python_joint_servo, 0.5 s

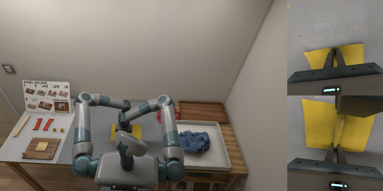R joints 103 -1 -119 104 -83 59 -81, 481 88 16, 0 0 -100, 0 -100 0, 13. L joints 104 18 -125 94 -77 59 69, 614 84 15, -1 0 -100, 1 -100 0, 12. Torso joints 651. Base. Camera -355 -85 1349, 71 2 -70, 5 -100 2
right.servo_j([1.794, -0.014, -2.076, 1.809, -1.457, 1.030, -1.411])
right.gripper.move(0.013)
left.servo_j([1.807, 0.310, -2.190, 1.649, -1.342, 1.022, 1.209])
left.gripper.move(0.012)
torso.move(0.651)
base.move(0.000, 0.000, 0.000)

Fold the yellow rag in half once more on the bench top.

right.servo_j([1.788, -0.015, -2.079, 1.801, -1.457, 1.030, -1.417])
right.gripper.move(0.006)
left.servo_j([1.799, 0.308, -2.190, 1.640, -1.342, 1.020, 1.203])
left.gripper.move(0.000)
